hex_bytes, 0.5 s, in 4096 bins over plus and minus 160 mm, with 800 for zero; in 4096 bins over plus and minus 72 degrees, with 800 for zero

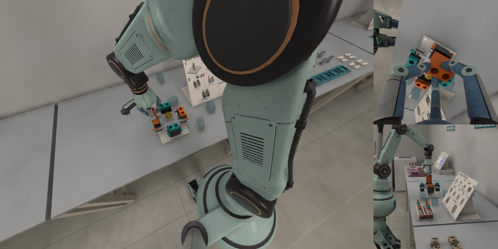R -155 470 325, 6 100 -2, -38 4 92, 27, tips 0 -20 145, 19 10 146, -20 11 145. Base. Camera 665, 0 87 50, 100 0 0

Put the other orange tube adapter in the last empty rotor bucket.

807801850801806805EA58007F380580080080080B8127F6800800800
